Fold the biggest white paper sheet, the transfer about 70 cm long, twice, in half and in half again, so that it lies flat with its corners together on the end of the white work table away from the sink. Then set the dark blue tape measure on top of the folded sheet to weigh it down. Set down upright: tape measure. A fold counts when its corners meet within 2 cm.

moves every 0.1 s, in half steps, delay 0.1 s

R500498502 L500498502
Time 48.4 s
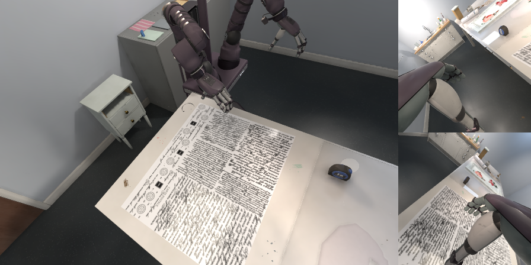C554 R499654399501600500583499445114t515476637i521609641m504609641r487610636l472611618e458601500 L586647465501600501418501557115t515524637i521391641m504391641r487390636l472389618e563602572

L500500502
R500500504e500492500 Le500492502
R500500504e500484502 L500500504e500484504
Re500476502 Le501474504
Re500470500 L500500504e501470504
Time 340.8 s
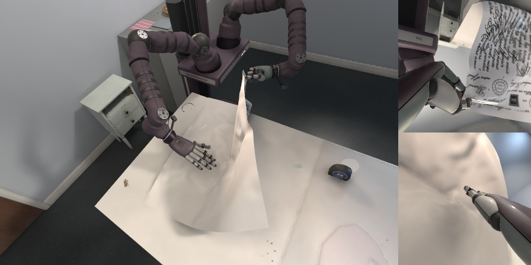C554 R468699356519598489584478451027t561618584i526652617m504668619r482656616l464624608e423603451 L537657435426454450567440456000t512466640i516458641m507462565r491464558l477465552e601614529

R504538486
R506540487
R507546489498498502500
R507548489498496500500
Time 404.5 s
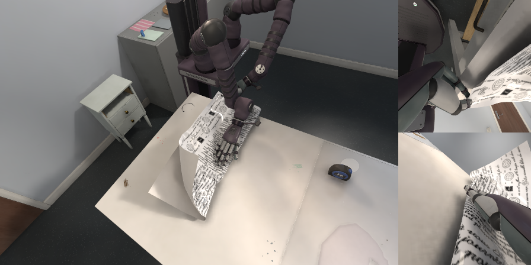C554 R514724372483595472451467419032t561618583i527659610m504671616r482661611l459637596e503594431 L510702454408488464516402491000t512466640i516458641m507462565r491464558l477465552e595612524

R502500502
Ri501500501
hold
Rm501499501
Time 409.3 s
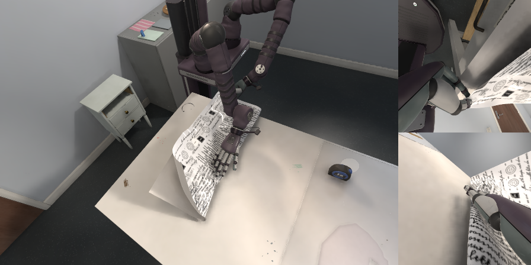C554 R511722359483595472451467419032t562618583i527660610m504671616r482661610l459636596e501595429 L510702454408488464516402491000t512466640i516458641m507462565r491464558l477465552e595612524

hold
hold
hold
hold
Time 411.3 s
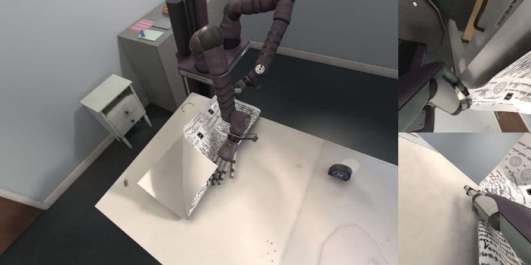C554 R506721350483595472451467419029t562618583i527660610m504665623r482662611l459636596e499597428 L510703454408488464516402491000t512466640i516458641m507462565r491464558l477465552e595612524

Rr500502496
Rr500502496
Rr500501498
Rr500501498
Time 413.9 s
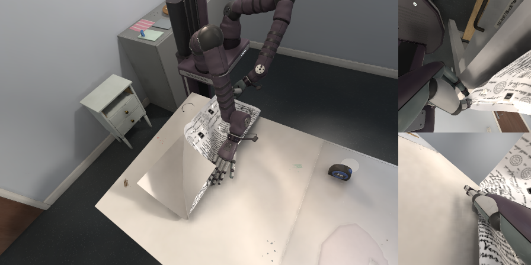C554 R506721350483595472451468419030t562618583i527660610m504667622r482660613l459636596e499597428 L510703454408488464516402491000t512466640i516458641m507462565r491464558l477465552e595612524

R489472507500494500500
R481462510500490500500
R475462509500488500500
R469470508500484498500
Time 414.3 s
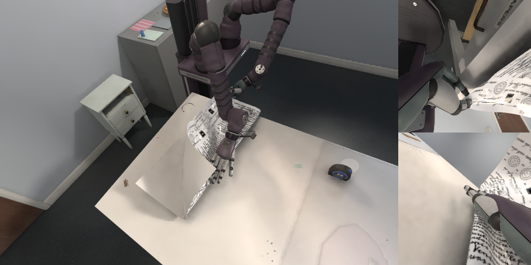C554 R505717351484595471454467417030t562618583i527660610m504667622r482660613l459636596e497594429 L510703454408488464516402491000t512466640i516458641m507462565r491464558l477465552e595612524

R467480510500482498500
R463486509500478500500
R461488509500476500500e439488507
R455488507500476500500e427492505
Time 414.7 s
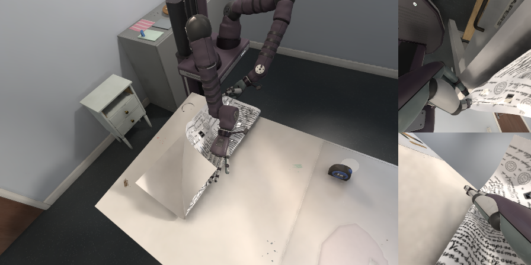C554 R499714351488595470464467412030t562618583i527660610m504667622r482660613l459636596e489589432 L510703454408488464516402491000t512466640i516458641m507462565r491464558l477465552e595612524

R453490504500478498500
R461492503500482498500e441498505
R471494503500486498500
R479500505500488498500e449508502
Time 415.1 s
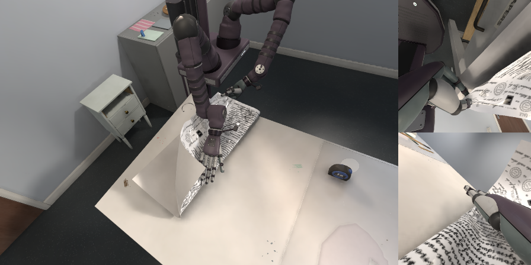C554 R492712352492595469476468408030t562618583i527660610m504667622r482660613l459636596e478588433 L510703454408488464516402491000t512466640i516458641m507462565r491464558l477465552e595612524

R483500506500490498500e425516501
R481498504500492500500e399526502
R483498504500492500500e385538504
R482496502500492500500e374550509
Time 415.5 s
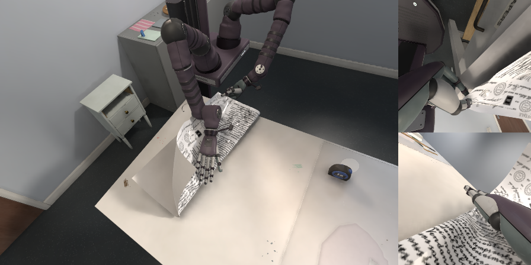C554 R488713352494595469482468407030t562618583i527660610m504667622r482660613l459636596e461591434 L510703454408488464516402491000t512466640i516458641m507462565r491464558l477465552e595612523

R484498502500492498500e369564514
R484496500498492498500e369576520
R482496498498492498500e368594528
R484498500500488498500e354630538
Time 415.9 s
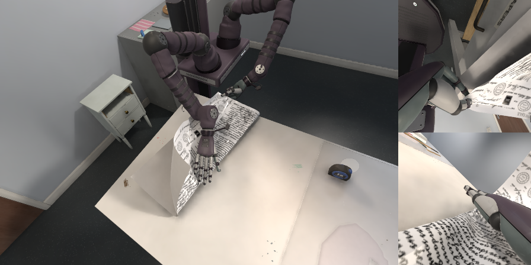C554 R486713352495595469487468406030t562618583i527660610m504667622r482660613l459636596e444600435 L510703454408488464516402491000t512466640i516458641m507462565r491464558l477465552e595612523

R472490497498490498500l500501499e352652554
R472488497e394620545
R478488497
L502498502
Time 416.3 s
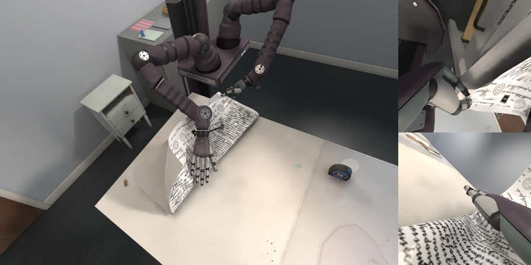C554 R482711351497595468491468406030t562618583i527660610m504667622r482660613l459637596e419623444 L510702454408488464516402491000t512466640i516458641m507462565r491464558l477465552e595612523

hold
hold
hold
hold
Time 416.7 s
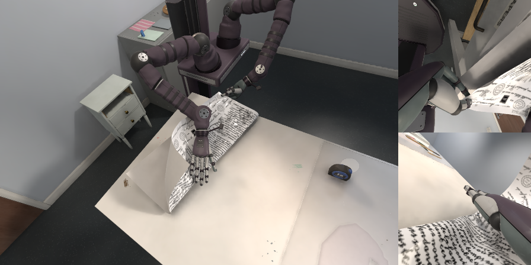C554 R482712351497595468491468406030t562618583i527660610m504667622r482660613l459637596e419624444 L510703454408488464516402491000t512466640i516458641m507462565r491464558l477465552e595612523

R500500502
Re498512500
hold
hold
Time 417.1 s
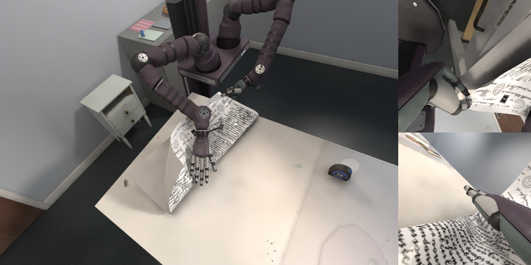C554 R482712351498595468491468406030t562618583i527660610m504667622r482660613l459637596e419624444 L510703454408488464516402491000t512466640i516458641m507462565r491464558l477465552e595612523

hold
hold
hold
hold
hold
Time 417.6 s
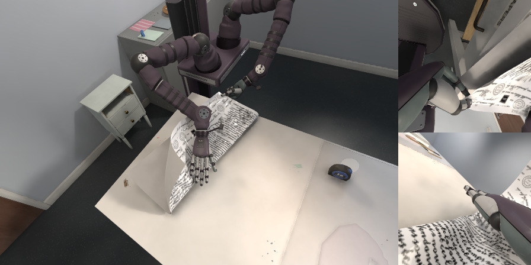C554 R482712351498595468491468406030t562618583i527660610m504667622r482660613l459637596e418625444 L510702454408488464516402491000t512466640i516458641m507462565r491464558l477465552e595612524

hold
hold
R500486504
R500476504500502500500
R500466504
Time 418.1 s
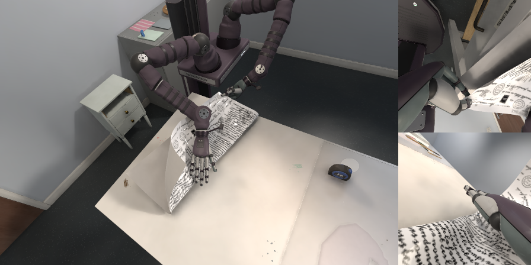C554 R482712351498595468491468406030t562618583i527660610m504667622r482660613l459637596e418625444 L510703454408488464516402491000t512466640i516458641m507462565r491464558l477465552e595612524

R498466504500504500500
R493470505500504500500
R489476507500504500500
R481484506498506500500
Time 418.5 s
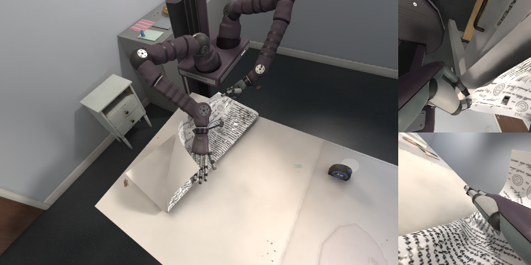C554 R482706352497595468489468406030t562618583i527660610m504667622r482660613l459637596e419620445 L510702454408488464516402491000t512466640i516458641m507462565r491464558l477465552e595612524

R473492503498508500500
R466500500500510500500
R462504495500510500500
R466508494500510500500
